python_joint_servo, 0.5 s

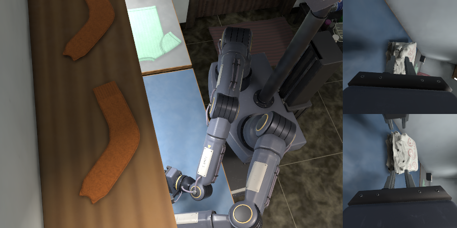R joints -60 101 -12 41 -58 82 50, 503 182 97, 65 -59 -49, 18 -50 85, 26. L joints 48 75 50 67 -10 43 -7, 639 223 97, 38 -76 -53, 18 -50 85, 26. Torso joints 577. Base. Camera 624 553 1450, -18 -41 -90, -96 27 7
right.servo_j([-1.048, 1.767, -0.201, 0.718, -1.011, 1.434, 0.881])
right.gripper.move(0.026)
left.servo_j([0.843, 1.304, 0.867, 1.172, -0.170, 0.748, -0.129])
left.gripper.move(0.026)
torso.move(0.577)
base.move(0.000, 0.000, 0.000)

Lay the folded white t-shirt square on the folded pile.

right.servo_j([-1.055, 1.556, -0.160, 0.959, -0.985, 1.301, 0.969])
left.servo_j([0.774, 1.142, 0.796, 1.246, -0.249, 0.719, 0.049])
torso.move(0.578)
